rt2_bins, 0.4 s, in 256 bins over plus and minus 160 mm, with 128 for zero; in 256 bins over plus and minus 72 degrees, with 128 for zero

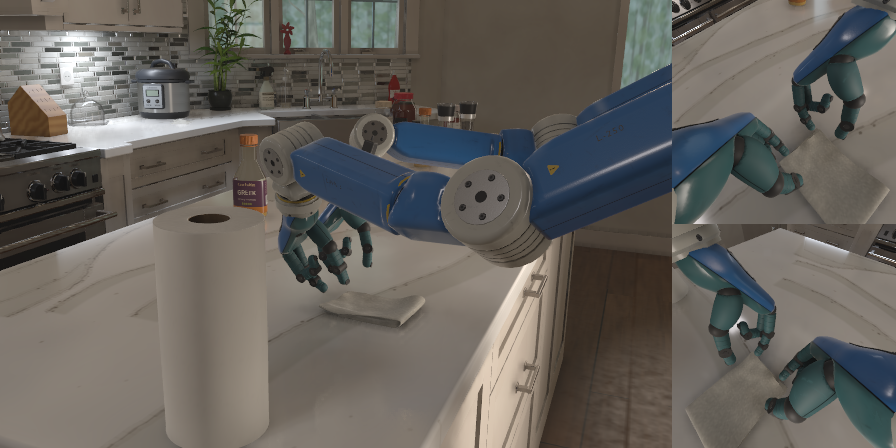R 640 -46 53, -51 34 -79, 86 26 -45, 19, tips 15 23 124, 15 70 125, 6 44 74. L 643 32 52, -53 -20 -82, -83 28 47, 19, tips 15 -23 125, 15 -71 125, 7 -44 74. Base. Camera 246 941 402, 38 -89 -25, -92 -40 1

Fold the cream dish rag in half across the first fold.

0 127 124 135 111 118 147 204 128 128 128 128 128 128 128 128 128 128 134 136 139 118 113 204 128 128 128 128 128 128 128 128 128 128 128 128
